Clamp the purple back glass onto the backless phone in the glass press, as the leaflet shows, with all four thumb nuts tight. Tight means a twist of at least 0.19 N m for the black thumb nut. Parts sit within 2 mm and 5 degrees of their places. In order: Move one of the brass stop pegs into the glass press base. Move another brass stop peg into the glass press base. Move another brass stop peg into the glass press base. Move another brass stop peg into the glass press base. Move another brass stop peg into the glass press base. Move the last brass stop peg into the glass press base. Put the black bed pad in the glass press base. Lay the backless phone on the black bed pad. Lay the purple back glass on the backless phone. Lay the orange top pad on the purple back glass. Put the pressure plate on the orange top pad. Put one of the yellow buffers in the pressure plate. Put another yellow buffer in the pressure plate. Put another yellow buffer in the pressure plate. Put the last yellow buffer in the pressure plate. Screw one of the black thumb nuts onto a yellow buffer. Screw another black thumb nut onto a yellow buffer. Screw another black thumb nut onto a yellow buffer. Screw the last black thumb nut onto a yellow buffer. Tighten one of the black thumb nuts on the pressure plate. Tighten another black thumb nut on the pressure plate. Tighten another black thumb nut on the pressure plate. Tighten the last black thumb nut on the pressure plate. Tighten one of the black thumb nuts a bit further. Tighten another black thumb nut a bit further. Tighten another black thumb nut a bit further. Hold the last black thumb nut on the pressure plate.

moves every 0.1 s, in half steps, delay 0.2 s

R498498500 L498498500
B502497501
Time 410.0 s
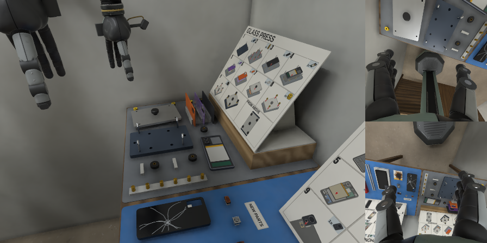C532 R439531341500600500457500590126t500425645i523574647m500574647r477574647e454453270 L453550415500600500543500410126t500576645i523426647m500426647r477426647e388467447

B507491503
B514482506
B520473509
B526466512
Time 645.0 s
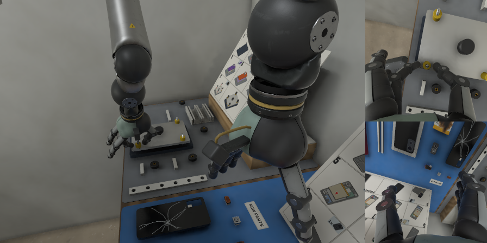C532 R526567308500600500443500582126t500425645i523574647m500574647r477574647e541464243 L460601388487592538595500531028t500525645i523413641m500479647r477412640e461482410

Lt500501500i500494495r500493494
Li500496496
L498496500t500498500i500497497
L498490500i500496497r500497497
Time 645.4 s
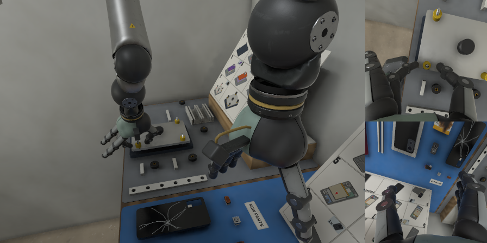C532 R526567308500600500443500582126t500425645i523574647m500574647r477574647e541464243 L460601388487592538595500531036t500531645i523401633m500477647r477401632e461482410

L498480500t500496500i500497498
L498472500t500495500i500496496
L502474498500494498500t500498500i500499499m500497499r500497497
L508480492497482497500i500498498
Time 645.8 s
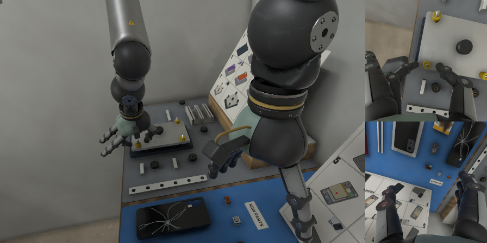C532 R526567308500600500443500582126t500425645i523574647m500574647r477574647e541464243 L460599388487592538595500531035t500530645i523399631m500477647r477400631e460481410

L518494484491460496500
L530510474488434491500m500499500e482510525
L534520469484418488500e480524524
L537522463485414484500e474532533
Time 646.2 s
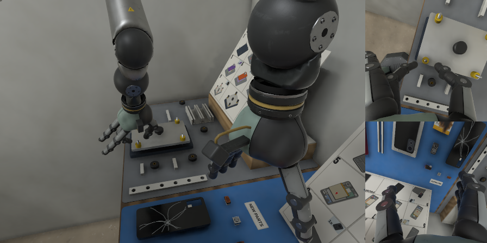C532 R526567308500600500443500582126t500425645i523574647m500574647r477574647e541464243 L462595386484593533589500545035t500527645i523399631m500474646r477400632e458478412

L537524463487414483500e475540529
L535524463490416481500
L524524473493436484500
L511522486498468491500
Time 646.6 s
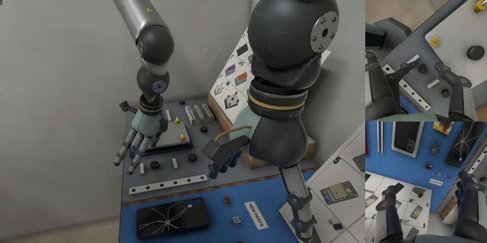C532 R526567308500600500443500582126t500425645i523574647m500574647r477574647e541464243 L471601378480597511545499589035t500527645i523399631m500474646r477400632e454484418

L501516496
hold
hold
hold
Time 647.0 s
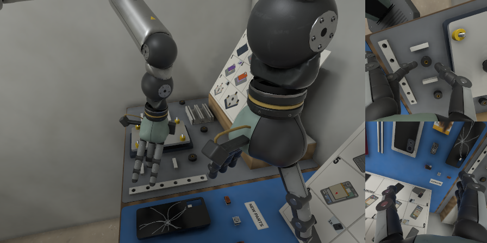C532 R526567308500600500443500582126t500425645i523574647m500574647r477574647e541464243 L474605374485599503516500599035t500527645i523399631m500474646r477400632e452490420

L498504502498500498500
L498510502
L498516502
L498518502t500499500i500498498m500501500r500497497
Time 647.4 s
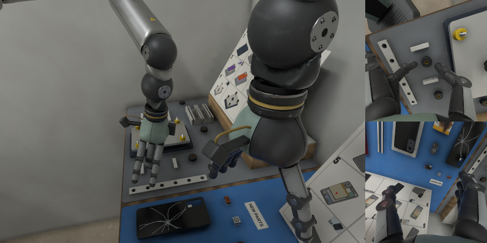C532 R526567308500600500443500582126t500425645i523574647m500574647r477574647e541464243 L475606374485599503517500599035t500527645i523399631m500474646r477400632e451491420

L498516502t500498500i500499499m500503500r500498498
L498510500t500495499i500501501m500508498r500500499
Lt500498500i500498498m500502500r500497497
L498500500t500496500m500504500
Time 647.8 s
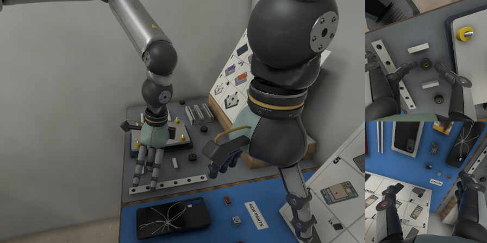C532 R526567308500600500443500582126t500425645i523574647m500574647r477574647e541464243 L474610374485599502517500599034t500527645i523399631m500475646r477400632e451493420

Lt500496500m500502501
Lm500503501
Lt500496500m500504500
Lt500499500m500503499
Lt500496499i500499499m500509497r500498498
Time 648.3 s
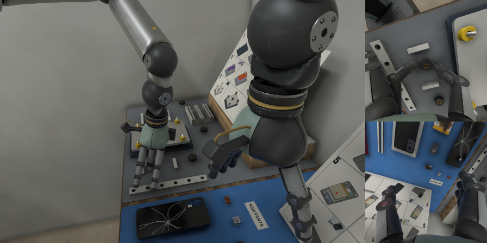C532 R526567308500600500443500582126t500425645i523574647m500574647r477574647e541464243 L474610374486599502517500599024t500522645i523400631m500480647r477401633e451494420

L498498500t500492497i500503502m500514494r500502501
L498494500t500490496i500506505m500515494r500505504
L498490500t500489496i500507505m500515494r500505504
L498490500i500505504m500515495r500504503
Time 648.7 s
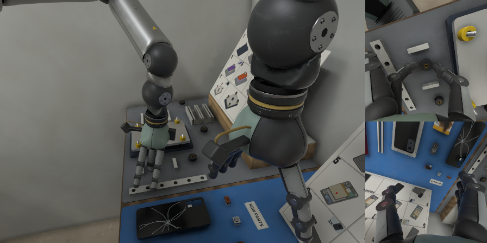C532 R526567308500600500443500582126t500425645i523574647m500574647r477574647e541464243 L474610374486599502517500599022t500522645i523400632m500481646r477402633e451494420

L498490500t500490497i500504503
L496486499i500505503r500502501
L496480501500498500500i500503502r500502501
L486470517500490500500
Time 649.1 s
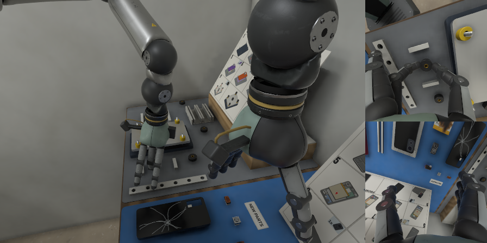C532 R526567308500600500443500582126t500425645i523574647m500574647r477574647e541464243 L475608374486599502517500599020t500520644i523409638m500482646r477409639e451493421

L475456538500482500500i500502501r500504502
L463438564500470500500r500505503e425450553
L454432580500464500500e406448555
L465458556500474500500i500503501r500505502
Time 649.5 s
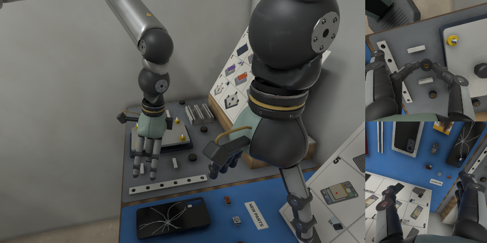C532 R526567308500600500443500582126t500425645i523574647m500574647r477574647e541464243 L472602378486599502510500600019t500520644i523412641m500483646r477412640e446488425

L482488525500488500500
L496502507500496502500i500503502
L500502500i500505502r500504502
hold
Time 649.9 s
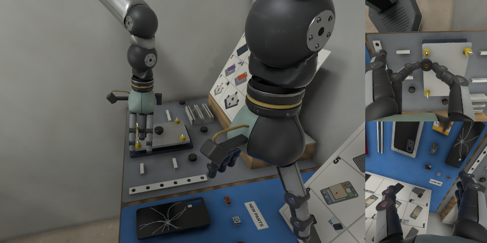C532 R525567308500600500443500582126t500425645i523574647m500574647r477574647e541464243 L465593390486599498491500600019t500520644i523416642m500483646r477418643e431481433

Li500502501
Li500502501
hold
L496498499
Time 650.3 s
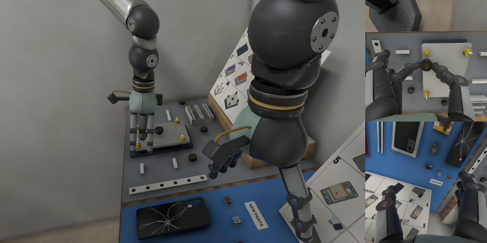C532 R526567308500600500443500582126t500425645i523574647m500574647r477574647e541464243 L465593390485599498490500600019t500520644i523421644m500483646r477422645e431482433

L492498498
L490500498
L488500497
L488500497
